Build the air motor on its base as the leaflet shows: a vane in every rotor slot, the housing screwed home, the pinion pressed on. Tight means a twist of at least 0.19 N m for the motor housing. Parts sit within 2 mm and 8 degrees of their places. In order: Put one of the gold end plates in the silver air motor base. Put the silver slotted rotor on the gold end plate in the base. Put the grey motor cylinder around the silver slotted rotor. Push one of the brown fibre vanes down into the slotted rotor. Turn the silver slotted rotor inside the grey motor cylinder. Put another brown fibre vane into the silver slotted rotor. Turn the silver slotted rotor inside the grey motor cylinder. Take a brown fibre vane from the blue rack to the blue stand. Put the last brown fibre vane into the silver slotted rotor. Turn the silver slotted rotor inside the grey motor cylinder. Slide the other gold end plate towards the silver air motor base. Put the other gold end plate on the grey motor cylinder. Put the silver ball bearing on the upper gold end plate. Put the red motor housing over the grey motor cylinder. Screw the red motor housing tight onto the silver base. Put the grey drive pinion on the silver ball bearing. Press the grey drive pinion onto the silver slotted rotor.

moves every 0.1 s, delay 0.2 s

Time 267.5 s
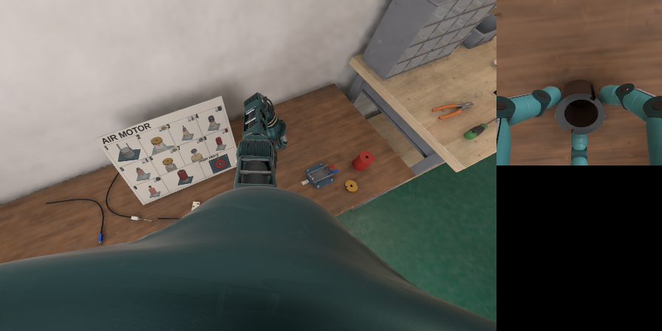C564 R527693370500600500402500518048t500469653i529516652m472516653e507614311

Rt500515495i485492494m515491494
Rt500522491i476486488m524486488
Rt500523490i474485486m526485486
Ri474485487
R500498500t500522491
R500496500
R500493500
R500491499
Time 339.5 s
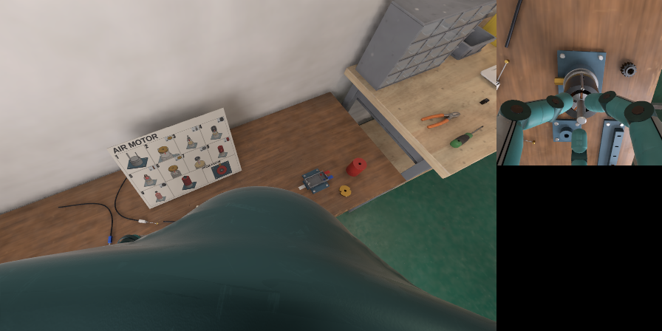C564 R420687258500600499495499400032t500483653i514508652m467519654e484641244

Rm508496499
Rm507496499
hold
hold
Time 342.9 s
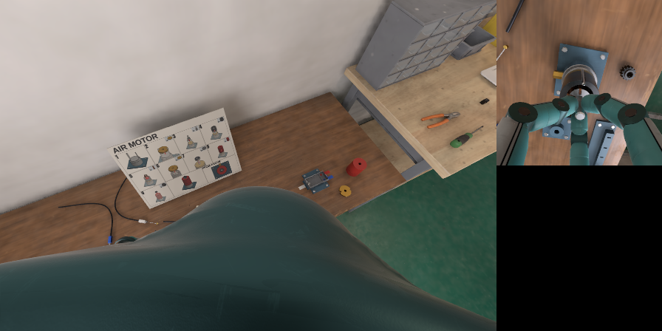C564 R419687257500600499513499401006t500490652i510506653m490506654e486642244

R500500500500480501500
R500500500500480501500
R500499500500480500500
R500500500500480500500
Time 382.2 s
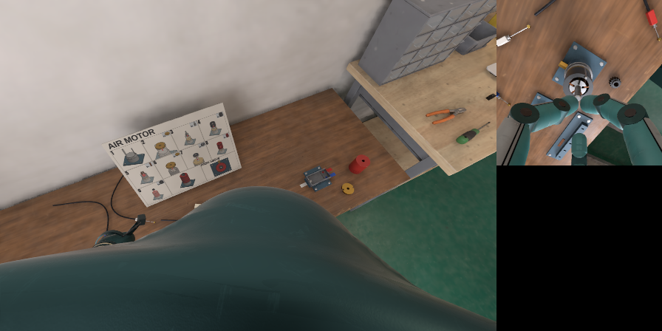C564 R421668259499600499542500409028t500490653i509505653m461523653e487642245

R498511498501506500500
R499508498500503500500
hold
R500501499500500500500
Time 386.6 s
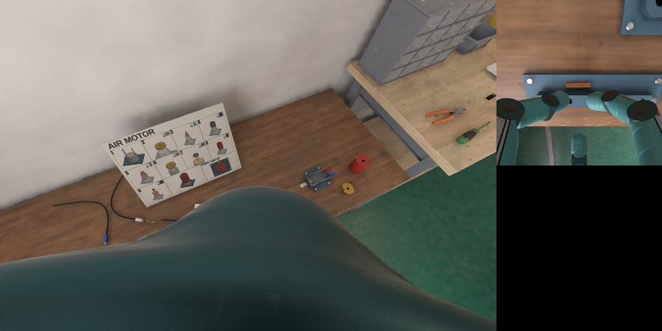C564 R380695216500600500600500491042t500477652i517510652m461523653e460630233

Ri507504501
hold
hold
hold
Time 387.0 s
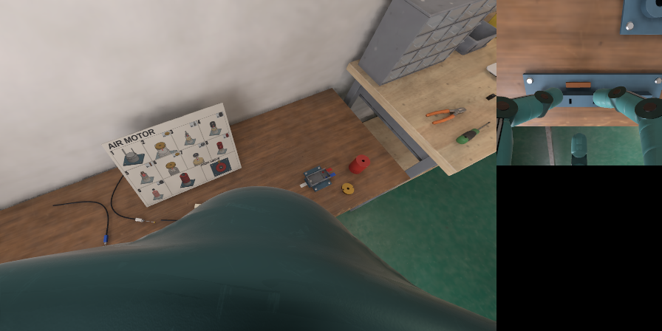C564 R380695216500600500600500491051t500471653i524514653m461523653e460630233

R500501500497500499500
R500503501494500497500
R499505502490500495500
R498507502487500494500
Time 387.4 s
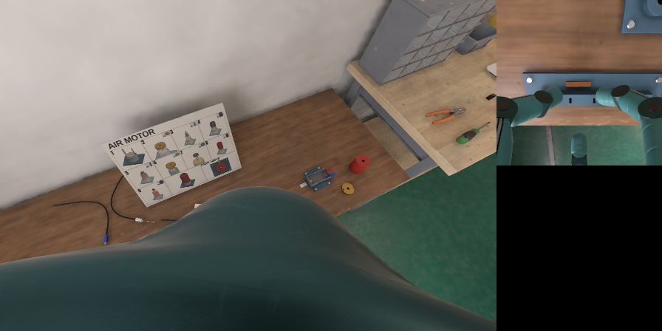C564 R380695216501600497600498491053t500471653i526515653m461523653e460630233

R498507502486500494500
R498507502487500494500
R499505502490500496500
R499504502493500497500
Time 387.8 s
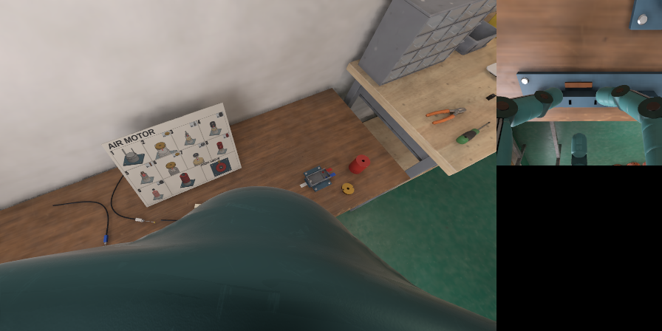C564 R380698216510597480599488492053t500471653i526515653m461523653e456628237

R500506501
R500507500
R501506500
hold
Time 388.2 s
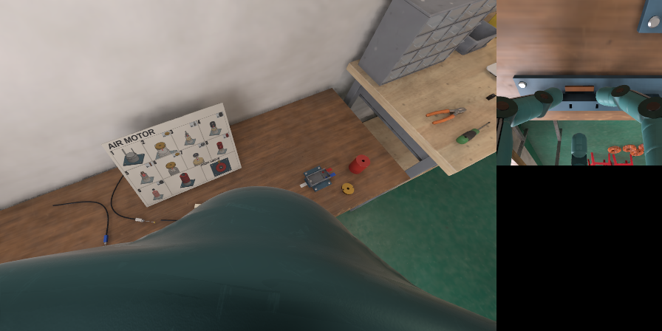C564 R379700217514595472599484494053t500471653i526515653m461523653e452626239

hold
R500500500
hold
R500501500
R500502499
R500503499
hold
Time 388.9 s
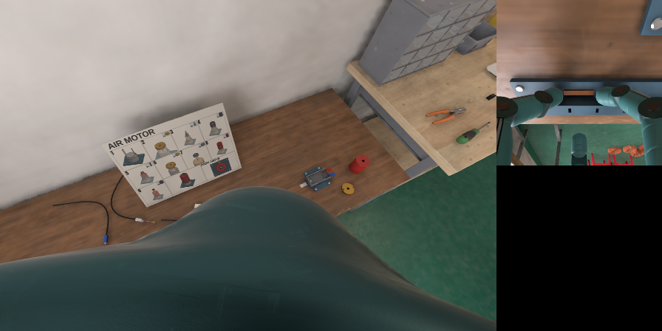C564 R379701217514595472599484494053t500471653i526515653m461523653e452625239

R500502500t500499500
Rt500498500i500500499
Rt500497500
R500501500
Ri497499501
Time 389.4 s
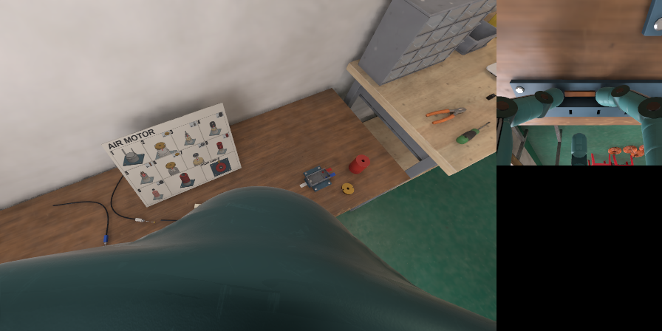C564 R379702216513595472599484494052t500472652i525515652m461523653e451625239

Rt500503502
hold
Rt500503501i497499501
hold
Ri497498500
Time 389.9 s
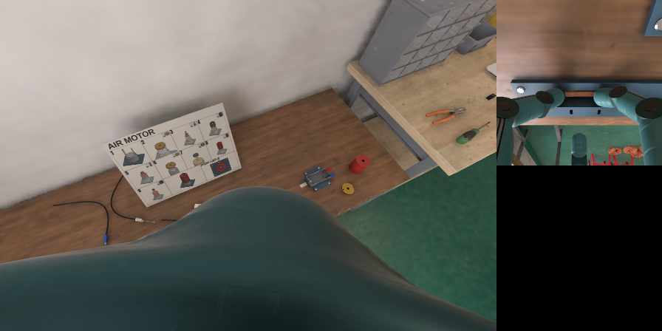C564 R379702216513595472599485494050t500473653i523513653m461523653e451625239

Ri496498499
Ri496497499
Ri496498499
Ri498499500
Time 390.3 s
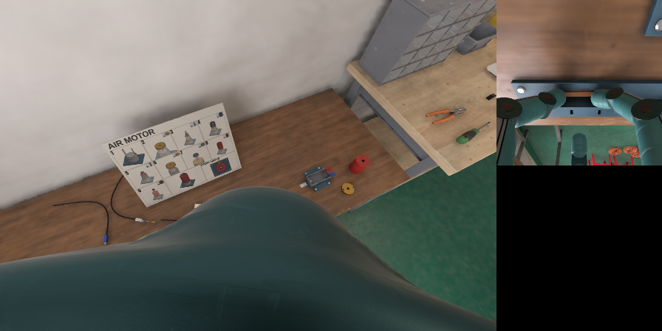C564 R379702216513595472599485494046t500475653i520511653m461523653e451625239

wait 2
R501501500
R501500500
R501499500
hold
R500498500t500501501
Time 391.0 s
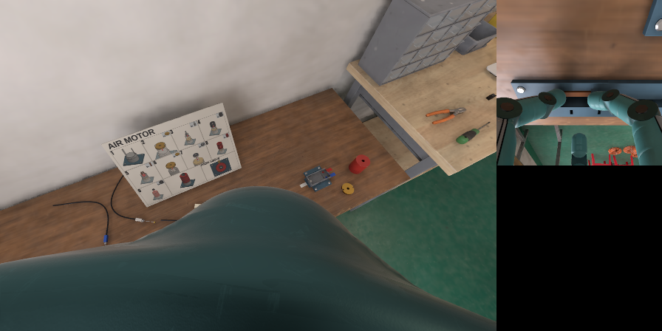C564 R379702216513595472599484494044t500475653i517510653m461523653e451625239

hold
R500498500t500501500
hold
R500499500
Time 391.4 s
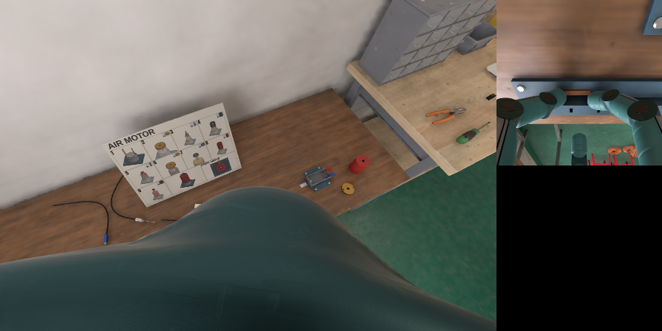C564 R379701216513595472599484494044t500475654i517510653m461523653e452625239

hold
R500499500
hold
Rt500498500i503501500
hold
Rt500498499
Ri503501499
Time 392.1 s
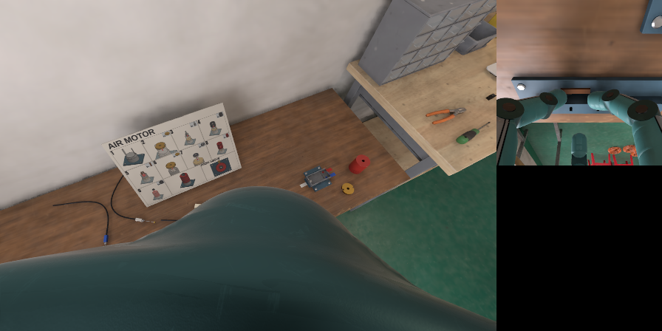C564 R379701216514595472599484494044t500475653i517510653m461523653e452625239

Rt500499499
Rt500499500i503502500
Ri504502501
hold
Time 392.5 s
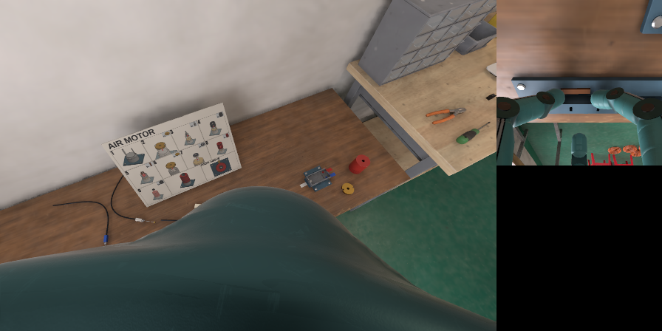C564 R379701216514595472599484494048t500473652i520512652m461523653e452625239

hold
hold
R498501500
R496501499
R497502499
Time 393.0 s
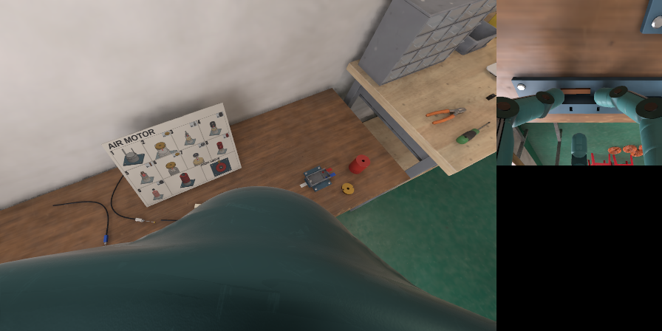C564 R379701216514595472599484494050t500473653i524514653m461523653e452625239

R499502500
hold
hold
hold
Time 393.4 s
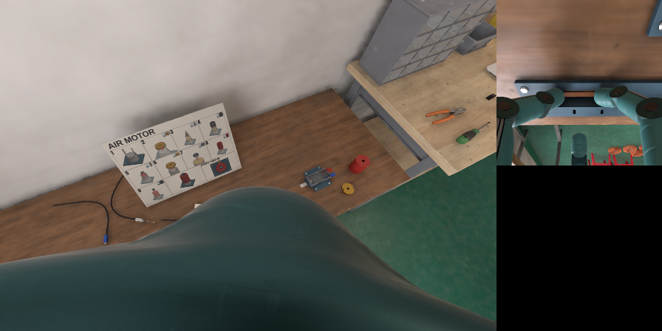C564 R378702216514595472599484494050t500473653i524514653m461523653e450624239

R501500499
R501500498
hold
hold
hold
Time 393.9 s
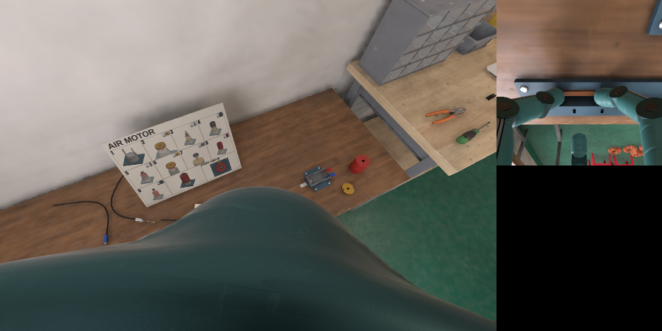C564 R378702216514595472599484494050t500473653i524514653m461523653e450624239

Rt500504501i497498501
hold
Rt500505500i497498500
Rt500505499i495497499
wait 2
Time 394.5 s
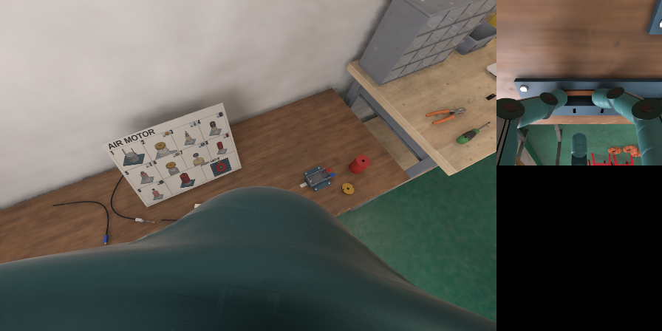C564 R378702216514595472599484494046t500477653i521512654m461523653e450624239

Rt500502500i496498499
Rt500503499i494497498
Rt500504499
hold
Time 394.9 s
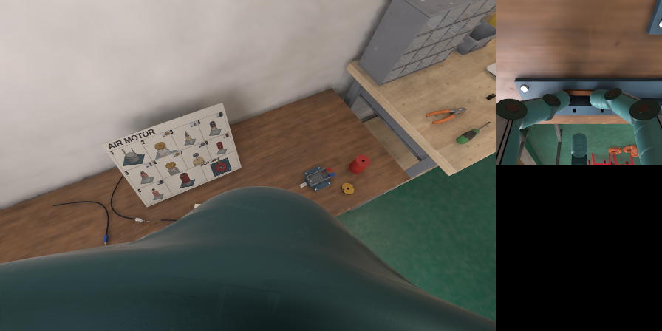C564 R378702216513595472599484494043t500479653i519511654m461523653e450624239

Rt500503499
R500500500t500499500i501501500
Rt500498501
R499498500i503502501
R498497499t500497501
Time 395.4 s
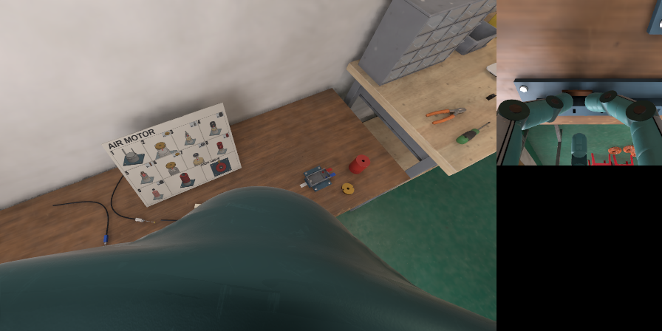C564 R378702216514595472599484494037t500482652i515509652m461523653e450624239

hold
Rt500499500
hold
hold
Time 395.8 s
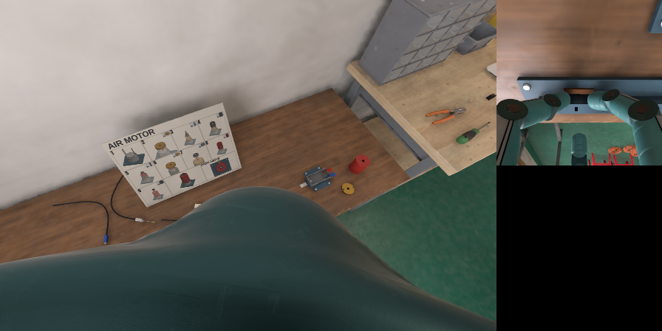C564 R378701216514595472599484494041t500480653i517510653m461523653e450624238

Rt500497499i503501500
hold
Rt500496500
Rt500495501i503502500
hold
Rt500497500i503502500
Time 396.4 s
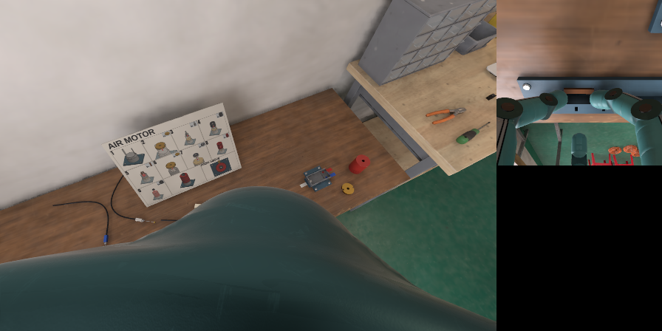C564 R378701216514595472599484494045t500476652i519511653m461523653e450624238

Ri503502500
Ri502501500
hold
hold
R499501500
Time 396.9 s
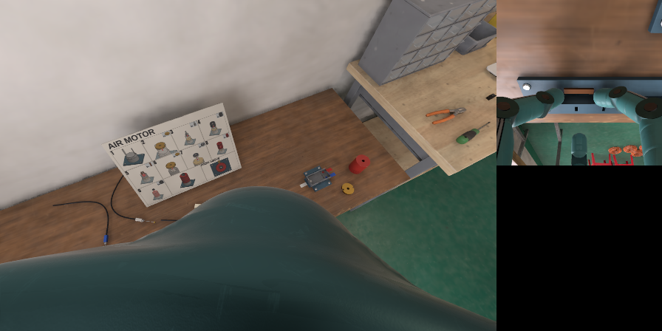C564 R378701216514595472599484494050t500472653i523514653m461523653e450624238

R499502500
R499502500
R500502500
hold
hold
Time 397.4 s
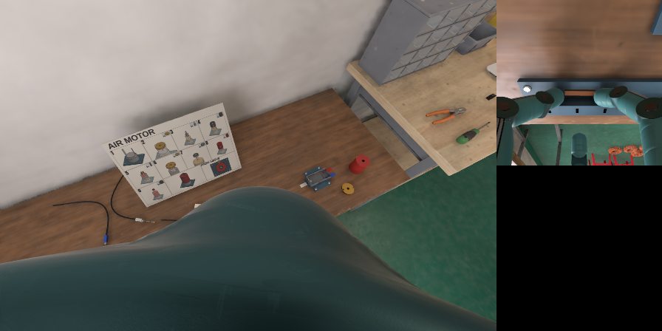C564 R377702216514595472599484494051t500472653i523514653m461523653e449623238

R501501500
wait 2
Rt500502501i498499501
hold
Rt500503501
Rt500503500i498499500
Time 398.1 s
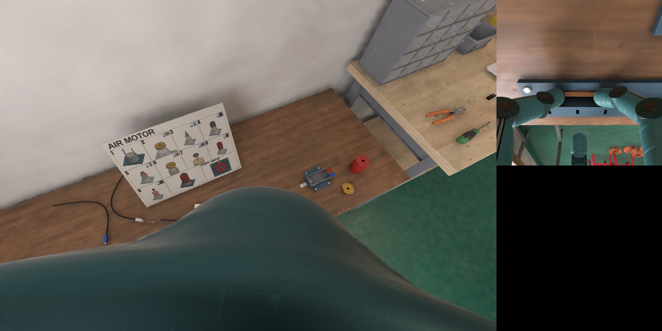C564 R377702215513595472599484494049t500473653i523513653m461523653e449623238

Ri497499500
Rt500503500
Rt500503500i497498499
Rt500503500i496498499
Rt500504500
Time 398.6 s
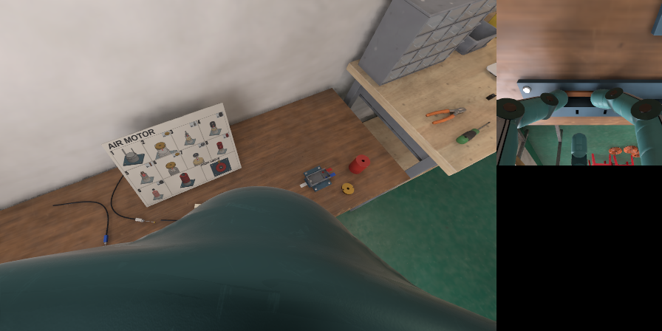C564 R377702216513595472599484494044t500477653i520511653m461523653e449623238

Rt500504499i496498499
Ri496498498
Rt500504498
Rt500503498
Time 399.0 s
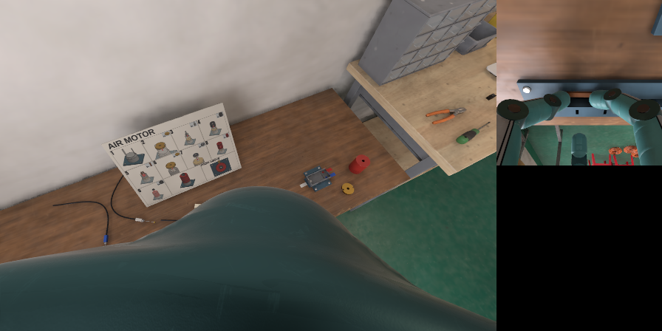C564 R377702216513595472599484494042t500480653i519511653m461523653e449623238

R500499500t500502498
hold
R500498501
R500497501
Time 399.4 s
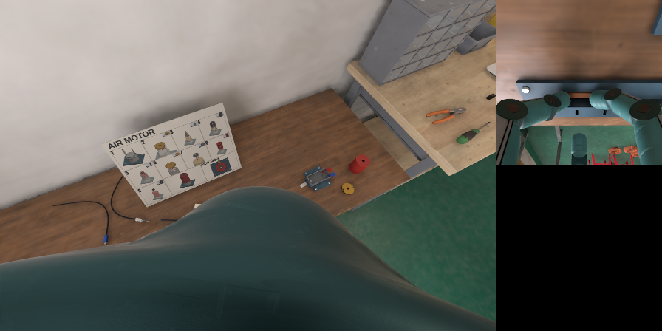C564 R378702216514595472599484494042t500480653i519511653m461523653e449623238

R500497500t500503500
R500497500
hold
hold
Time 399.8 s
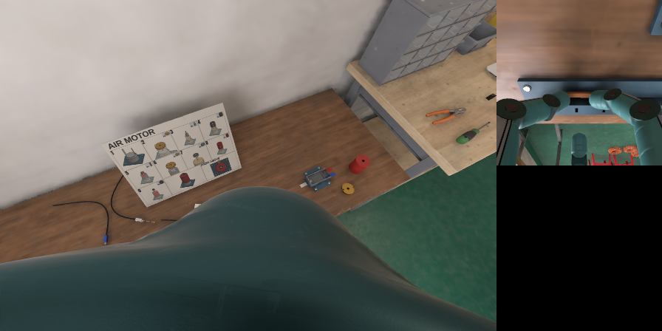C564 R378701216514595472599484494042t500479652i519511653m461523653e450623239

hold
R500497500
R501495500
R501494500
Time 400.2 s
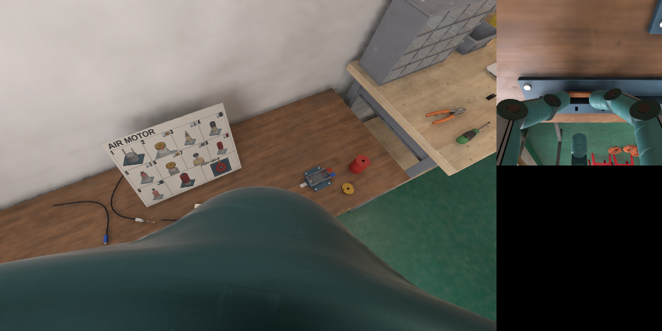C564 R378701216514595472599484494042t500480653i519511653m461523653e450623239

R501495499
R501496499500502500500
R502498499500504500500
R503499499500507500500
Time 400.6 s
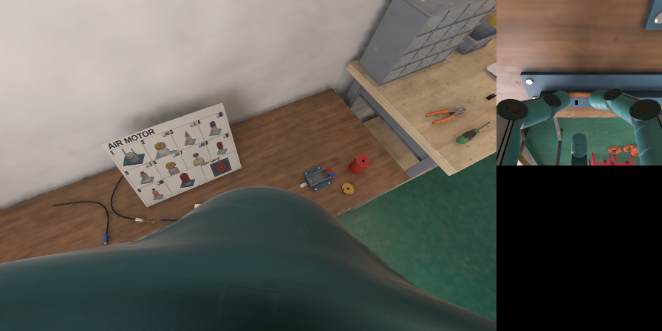C564 R378698216513595472599484493042t500480653i519511653m461523653e451624239

R503500499500510500500
R504500499500513500500
R504500499500515500500
R504500499500516500500
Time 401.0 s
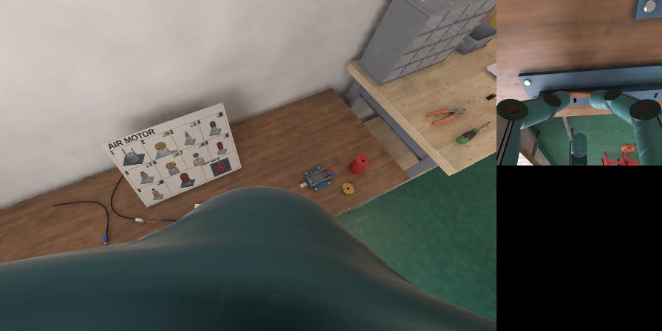C564 R379698215510595471597484482042t500480653i519511653m461523653e454627238

R504500499500517500500
R505500498500518500500
R505500499500518500500
R505500499500518500500
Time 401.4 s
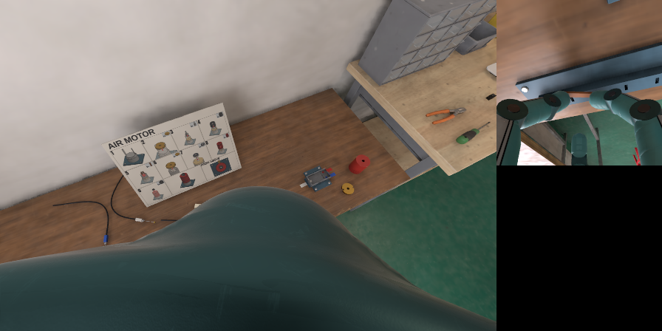C564 R380698215503595469590484460042t500480653i519511653m461523653e458630237

R505500499500518500500
R505500499500518500500
R505500500500519499500
R504499499500518499500
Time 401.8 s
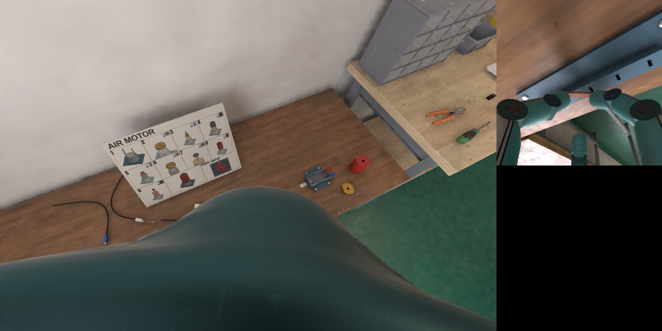C564 R382698214494595469577485438042t500480653i519511653m461523653e462632236

R504499499500518500500
R505500499500518500500
R506501499500518500500
R505500499501518500500
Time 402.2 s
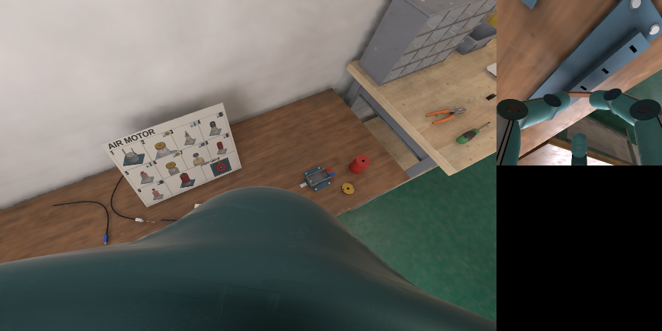C564 R383698214487595471558484420042t500480653i519511653m461523653e464633234

R505500499501518499500
R504500499500518499500
R504500500500518500500
R504500501500518500500
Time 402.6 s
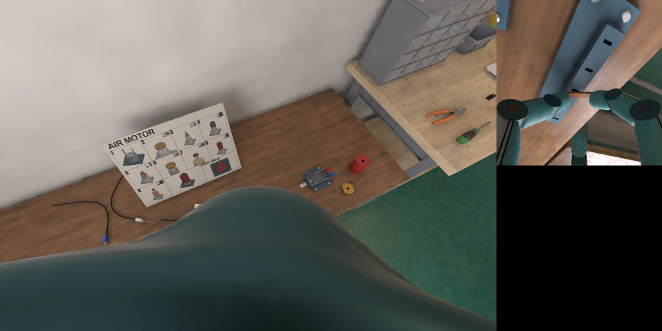C564 R385698214480595476535484408042t500480653i519511653m461523653e465633232

R504500502500517500500
R503501502500515499500
R503500501500513499500
R502500501500511500500
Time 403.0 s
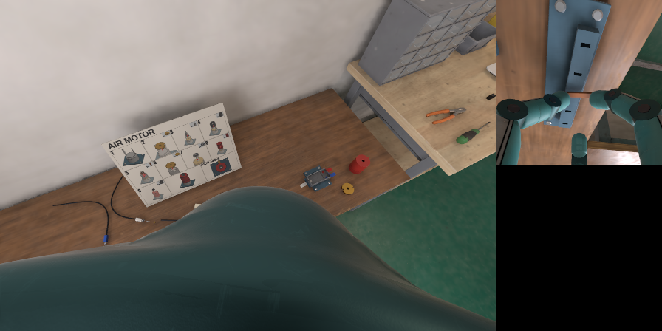C564 R387698215475595482511484402042t500480653i519511653m461523653e465633231

R502500502500509500500
R502500501500507500500
R501500501500505500500
hold
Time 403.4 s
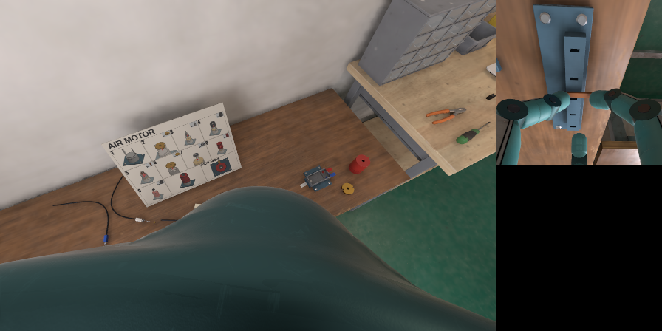C564 R388698216472595486496484401042t500480653i519511653m461523653e464632230

R500500500
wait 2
R500501500
R500502501
R500502501
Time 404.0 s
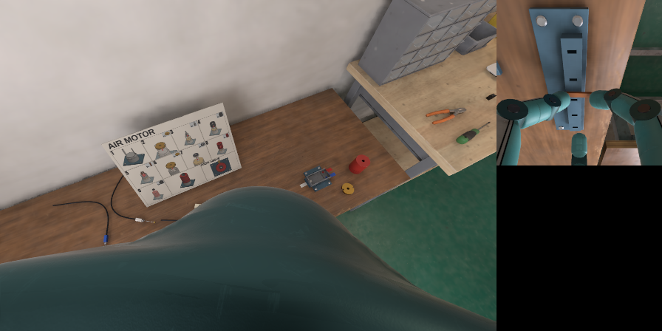C564 R388698216472595487493484401042t500480653i519511653m461523653e464632229

R501502501
hold
hold
R500500500
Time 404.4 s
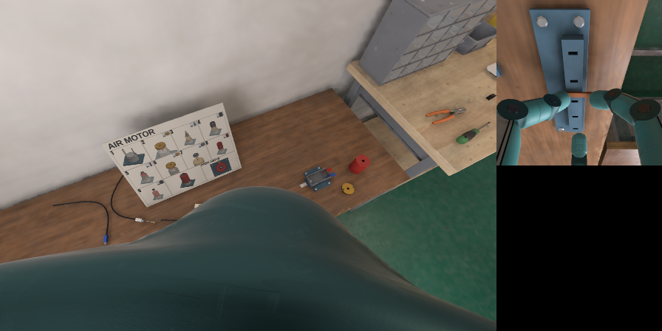C564 R388699216472595487493484401042t500480653i519511653m461523653e464632230

hold
Rt500498500i502501500
hold
hold
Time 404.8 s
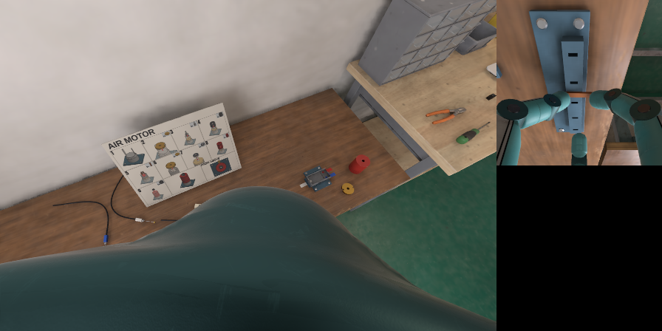C564 R388699216472595487493484401042t500480653i519511653m461523653e464632230

Rt500498499i502501500
Rt500498499i502501500
Rt500497500i502501500
Rt500496500i502501500
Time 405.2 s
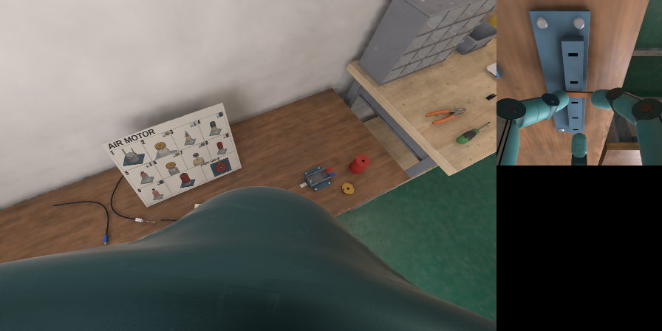C564 R388699216472595487493484401045t500478653i520512653m461523653e464632230

hold
hold
Ri501501500
hold
hold
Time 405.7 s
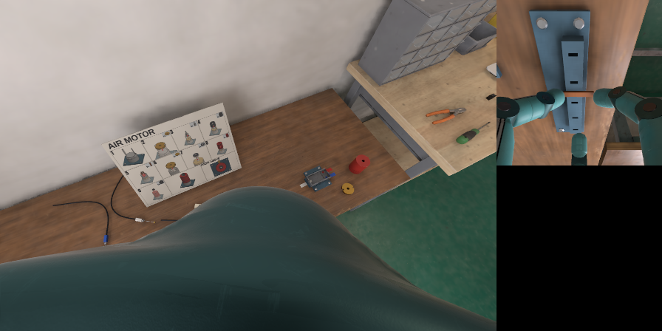C564 R388699216472595487493484401050t500473652i523513653m461523653e464632230

R500497500
R500494500
R500490501
R500489501
R500491501500497499500
R500495500500493499500
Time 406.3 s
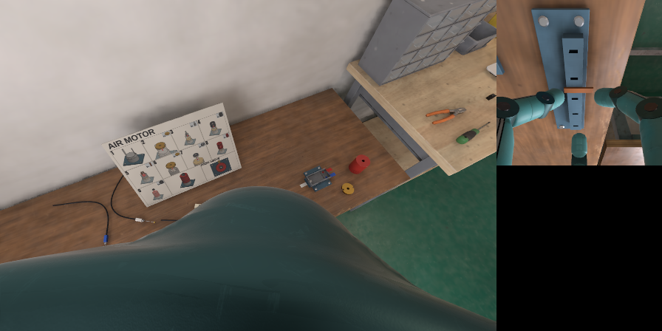C564 R388697216472595487493484401050t500473652i524514653m461523653e464632230

R500498499501489498500
R501500498502485498500
R501500498502482497500
R501500499502481497500
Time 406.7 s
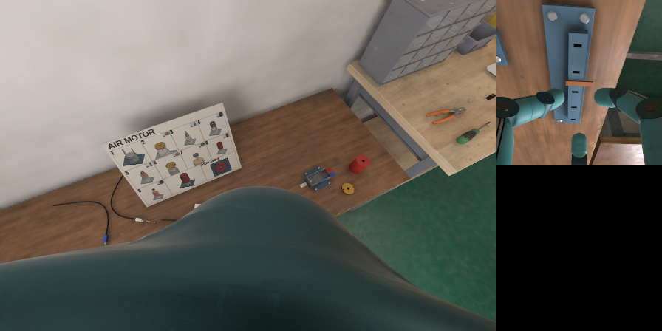C564 R388694216475596485502485401050t500473652i524514653m461523653e465632230

R501500499502481497500
R502500498503481498500
R501500498503481498500
R501500498503480498500
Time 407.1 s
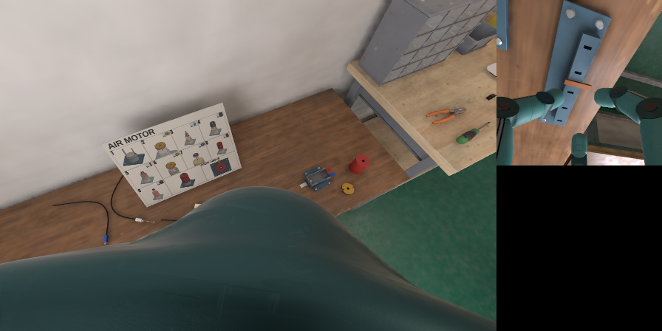C564 R389695215483597482527487405050t500473652i524514653m461523653e465633231

R501501498503481498500
R502501498503481498500
R502501498504481499500
R501500498504481499500
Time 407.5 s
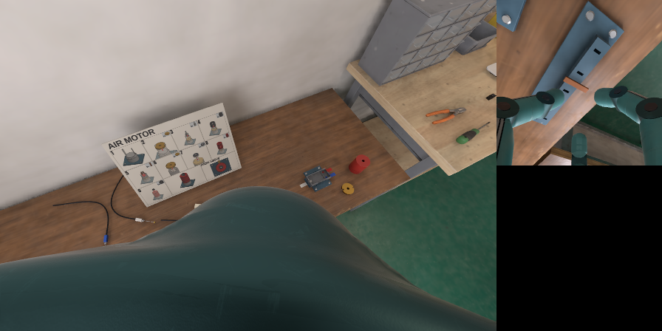C564 R389695214491598483552490415050t500473652i524514653m461523653e466633231

R501500497504481499500
R501500497503481499500
R502501498503481500500
R502500499503481500500
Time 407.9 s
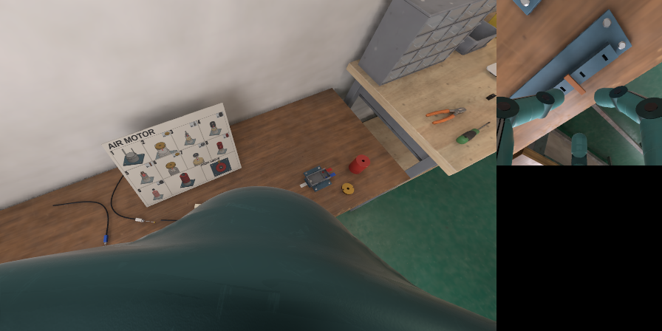C564 R390695214497599487573493432050t500473652i524514653m461523653e466633231

R502500498504481500500
R502501498504481500500
R502502497503481501500
R502502498503481501500
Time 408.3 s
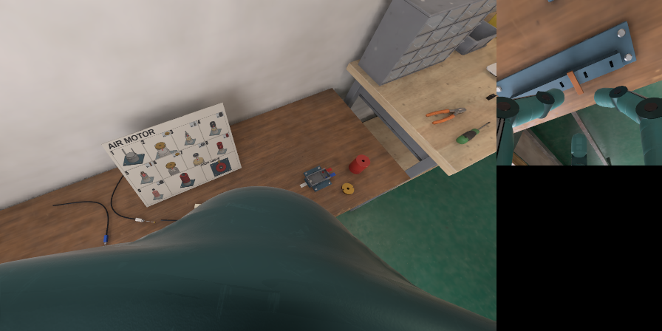C564 R391695213501600492589496454050t500473652i524514653m461523653e468634232

R502503498503482501500
R501504498503484501500
R501505499502488501500
R501504500501493501500
